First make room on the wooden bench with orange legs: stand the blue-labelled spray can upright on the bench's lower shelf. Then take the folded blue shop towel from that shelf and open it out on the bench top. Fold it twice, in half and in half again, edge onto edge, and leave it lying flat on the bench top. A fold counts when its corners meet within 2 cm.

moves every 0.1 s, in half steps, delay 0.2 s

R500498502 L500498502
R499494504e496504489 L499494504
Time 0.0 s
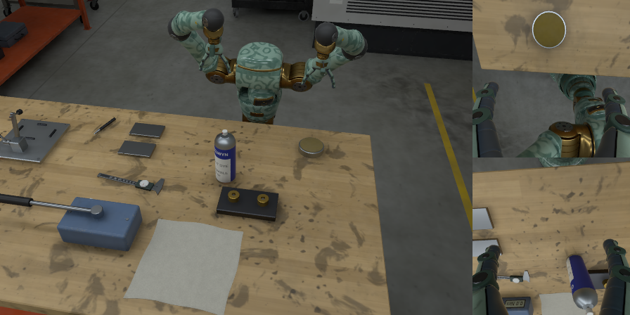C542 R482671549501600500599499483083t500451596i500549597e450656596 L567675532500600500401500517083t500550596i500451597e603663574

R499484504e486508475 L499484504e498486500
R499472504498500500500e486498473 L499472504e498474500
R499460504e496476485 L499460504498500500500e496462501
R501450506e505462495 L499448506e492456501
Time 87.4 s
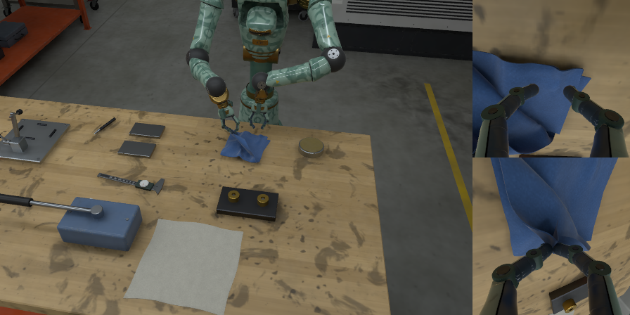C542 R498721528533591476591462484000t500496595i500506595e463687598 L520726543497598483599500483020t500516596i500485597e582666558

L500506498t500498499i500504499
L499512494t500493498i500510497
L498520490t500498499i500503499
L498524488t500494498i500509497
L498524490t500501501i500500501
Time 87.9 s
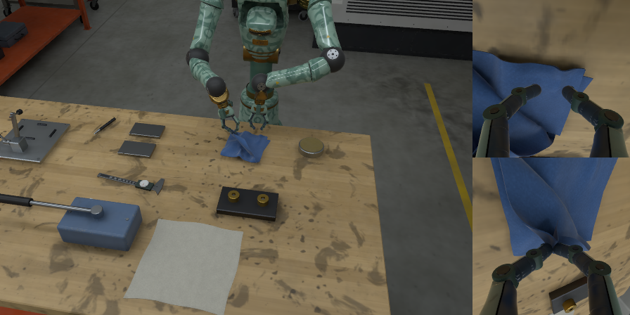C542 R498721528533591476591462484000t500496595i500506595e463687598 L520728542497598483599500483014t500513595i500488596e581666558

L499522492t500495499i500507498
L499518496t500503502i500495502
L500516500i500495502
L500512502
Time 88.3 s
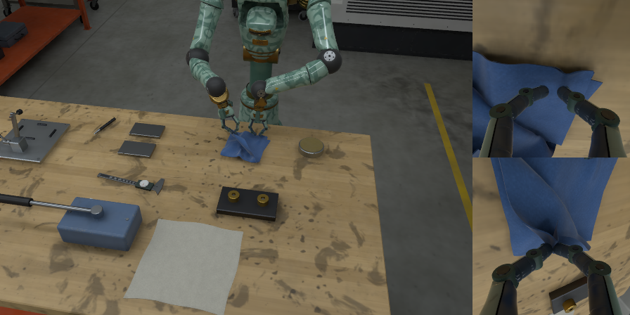C542 R498721528533591476591462484000t500496595i500506595e463687598 L520733539497599483599500483006t500510595i500493595e579668559

L500508502
L500506502500500498500i500497501
Li500496501
L500504502
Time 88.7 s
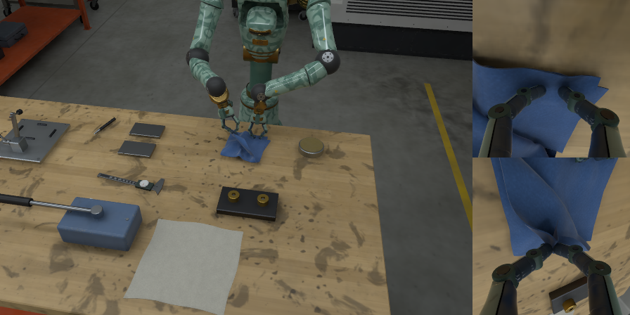C542 R498721528533591476591462484000t500496595i500506595e463687598 L519735539497598483599500483009t500511596i500491596e578669560

Lt500502502i500495502
Lt500498501i500501502
Lt500497501
Lt500496501i500503501
Lt500496501i500504501
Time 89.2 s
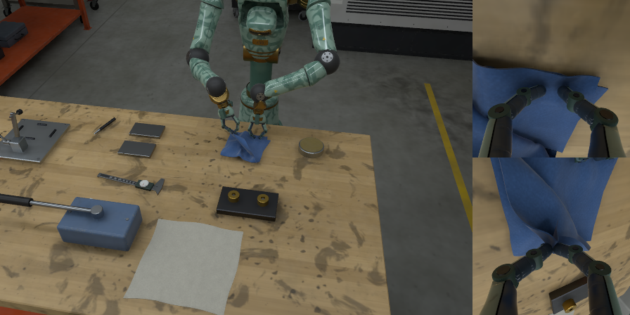C542 R498721528533591476591462484000t500496595i500506595e463687598 L519735539498598483599499483008t500510596i500491596e577669560

Lt500496500i500504500
Lt500498500i500505500
Lt500500499i500505500
Lt500499500i500503500
Lt500493497i500509496
Lt500487494i500515491
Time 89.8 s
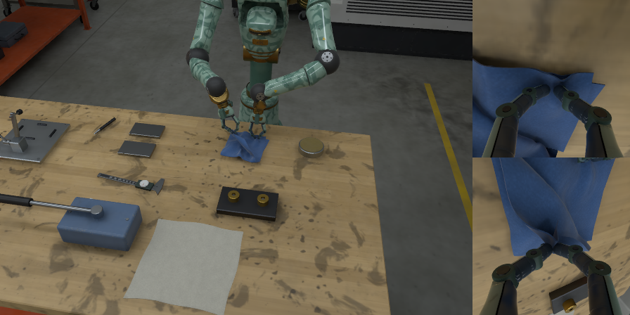C542 R498721528533591476591462484000t500496595i500506595e463687598 L519735539497598483598500483002t500508596i500495597e577669559

Lt500484492i500519488
Lt500486493
hold
hold
hold
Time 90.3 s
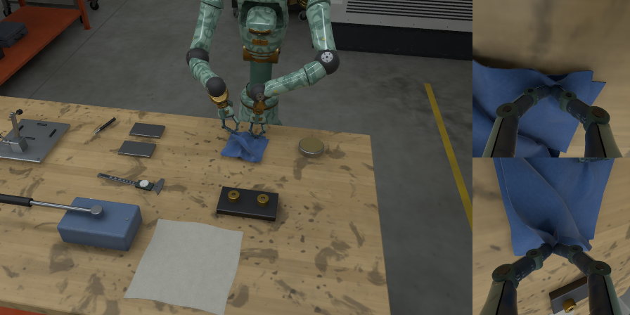C542 R498721528533591476591462484000t500496595i500506595e463687598 L519735539497598483598500483000t500504596i500496596e577669560

L503498504
L503490504
L502478502
L502468502
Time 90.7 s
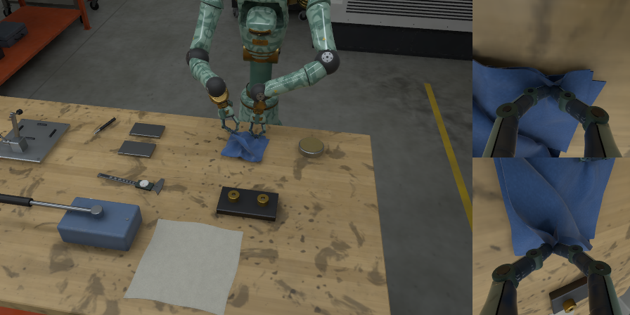C542 R498721528533591476591462484000t500496595i500506595e463687598 L519735539498598483598499483000t500504595i500496596e578669560

L502472502500498502500
L502480502
L500488502500500500500
hold
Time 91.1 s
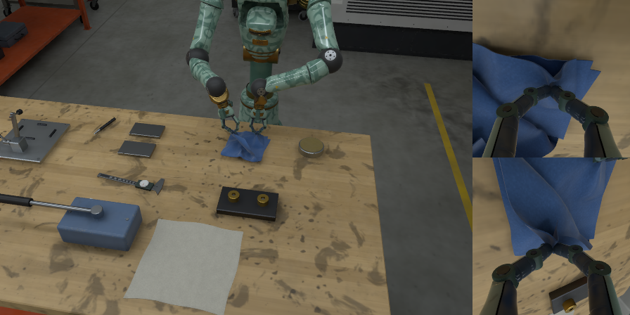C542 R498721528533591476591462484000t500496595i500506595e463687598 L520730539497599483599500484000t500504595i500496596e579667559

hold
hold
R497492505 L500490500
R489484506498500500500 L499478496498500500500
R481476510496500501500e489502508 L500464490496500501500
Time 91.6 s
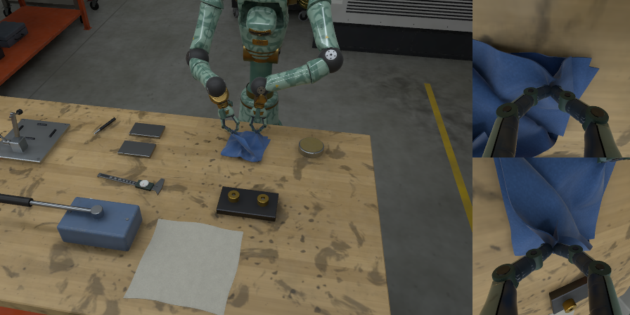C542 R498721528533591476591462484000t500496595i500506595e463687598 L520729539497599483599500483000t500504595i500496596e580667558

R474466513496500501500 L499452486494500501500
R470460516496502501500 L499444484494500501500
R468456514494502501500 L497438482494500501500e503466483
R465452507493502503500 L498434476494500501500
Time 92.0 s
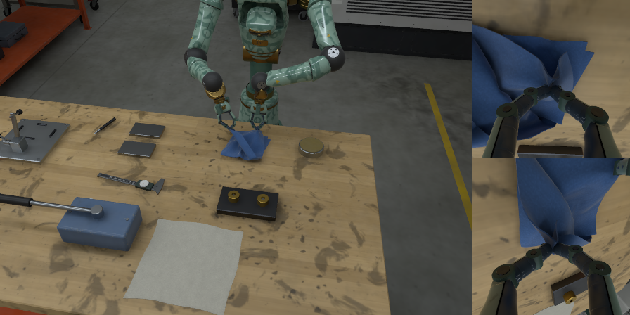C542 R494716530533591474591462485000t500496595i500506595e461687600 L519722537497598481599500483000t500504595i500496596e581664557

R463446499493504503500 L500432469492500501500
R464440491491504504500 L501430463488500502500
R462432483489504504500 L502426457486500503500
R462430481489504504500 L502424455486500503500
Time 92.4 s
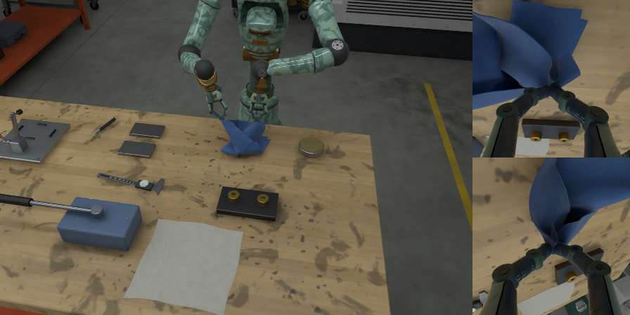C542 R486706530531590469592463484000t500496595i500506595e455685602 L519708531496597476599500483000t500504595i500496596e582657553

R461430479487504505500 L502424455486500503500
R461430477487506505500 L502424455486500503500
R464430472487506505500 L501426453486500503500
R470436461487506505500e499472460 L500432445484500503500
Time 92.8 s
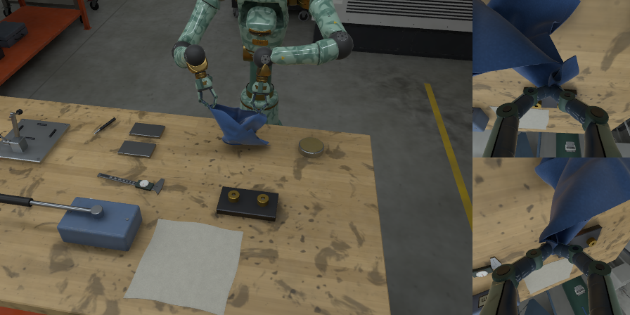C542 R478691526527588461592465485000t500496595i500506595e450680598 L519692521494594466599500483000t500504595i500496596e583649551

R476440449487504505500e506470454 L497438440484500503500
R481444441487504505500 L494442434484500503500
R484444436485506507500 L491444432484500503500
R484446434485506507500 L493446432484500503500
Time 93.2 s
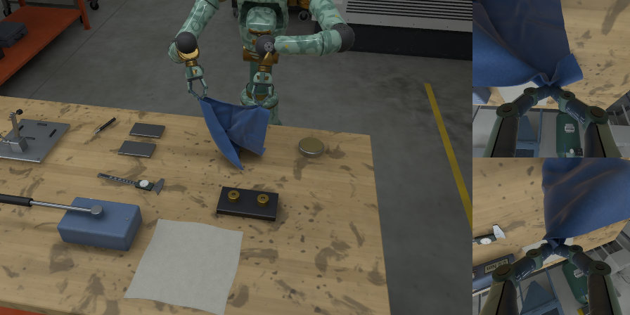C542 R471678517523584451593466484000t500496595i500506595e449674590 L519678508492590456599500483000t500504595i500496596e582642549

R486446434485504505500 L494446434484500503500
R486448435487504505500 L492448436484500503500
R487452443487506505500 L493452440486500503500
R490462457489504504500 L496464456488500502500
